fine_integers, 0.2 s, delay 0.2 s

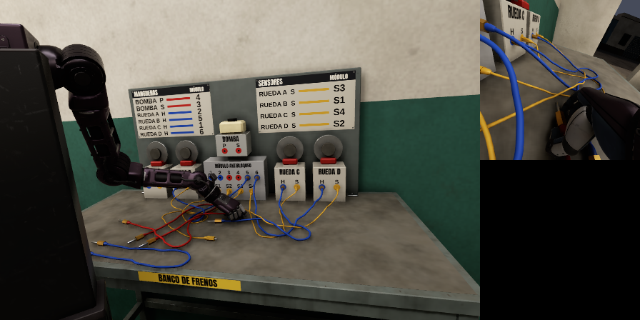R 157 -562 -2, 23 -32 -92, -82 -58 0, 15, tips 14 19 90, 15 56 90, 5 37 61, -8 34 54, -18 33 49. Base. Camera -688 -199 423, 88 -41 -22, -44 -90 -7
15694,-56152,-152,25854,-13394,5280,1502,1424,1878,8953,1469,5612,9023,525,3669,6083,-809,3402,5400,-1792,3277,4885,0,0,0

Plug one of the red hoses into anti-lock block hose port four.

15599,-56203,58,23855,-16071,4860,1100,1415,2269,8954,1457,5445,9033,526,3661,5649,-807,3399,5100,-1680,3276,4630,-2,1,-1
